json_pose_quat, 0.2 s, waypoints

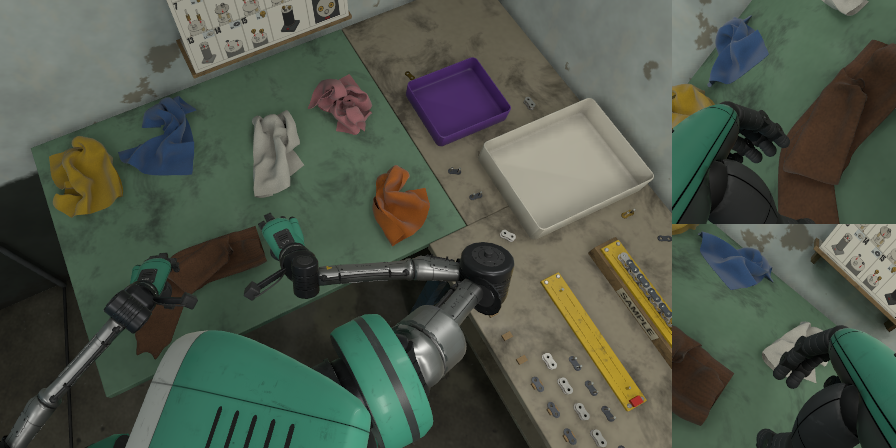R 409 -161 954, 26 0 -97, 97 1 26, 45, tips 15 17 124, 24 77 125, 7 77 125, -10 41 66, -22 39 60. L 422 83 930, -1 0 -100, -93 36 1, 68, tips 15 -6 125, 21 -88 126, 4 -88 125, -13 -89 122, -27 -90 109. Base. Camera -27 -108 2042, 35 -16 -92, -43 -90 0
{"right": {"position": [0.409, -0.161, 0.954], "rotation": [0.092, 0.698, 0.704, 0.093], "gripper": 0.045, "thumb": [0.015, 0.017, 0.124], "index": [0.024, 0.077, 0.125], "middle": [0.007, 0.077, 0.125], "ring": [-0.010, 0.041, 0.066], "little": [-0.022, 0.039, 0.060]}, "left": {"position": [0.422, 0.083, 0.930], "rotation": [0.006, 0.565, -0.825, -0.003], "gripper": 0.068, "thumb": [0.015, -0.006, 0.125], "index": [0.021, -0.088, 0.126], "middle": [0.004, -0.088, 0.125], "ring": [-0.013, -0.089, 0.122], "little": [-0.027, -0.090, 0.109]}, "base": [0.000, 0.000, 0.000]}

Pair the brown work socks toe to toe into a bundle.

{"right": {"rotation": [0.091, 0.698, 0.704, 0.097], "thumb": [0.015, 0.016, 0.124], "little": [-0.021, 0.039, 0.059]}, "left": {"position": [0.409, 0.108, 0.924], "rotation": [0.007, 0.632, -0.775, -0.012], "gripper": 0.075, "thumb": [0.015, -0.002, 0.125], "index": [0.021, -0.092, 0.126], "middle": [0.004, -0.092, 0.125], "ring": [-0.013, -0.092, 0.122], "little": [-0.028, -0.093, 0.107]}, "base": [0.000, 0.000, 0.001]}
